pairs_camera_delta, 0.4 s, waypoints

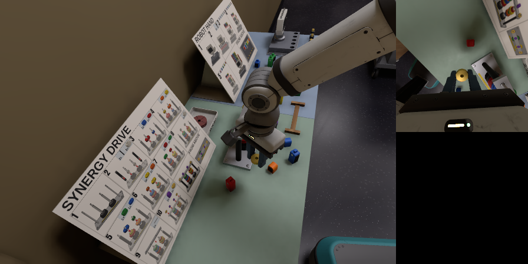R 154 69 613, 13 67 73, -62 -53 59, 27. Camera 638, -12 -67 -73

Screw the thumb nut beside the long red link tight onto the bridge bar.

position x=-20 y=-57 z=-20 rotation rx=-6.6 ry=-35.1 rz=-38.3 grip=-27
